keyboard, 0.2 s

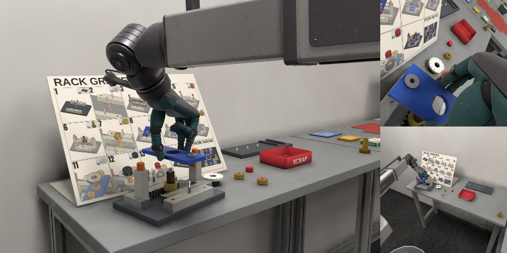R -37 167 710, 0 100 0, 68 0 74, 50, tips 15 15 122, 23 80 123, 6 80 123, -8 28 64, -17 31 57. Camera 280, 0 16 99, 100 1 0

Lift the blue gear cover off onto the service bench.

> d24 r17 w17 x15
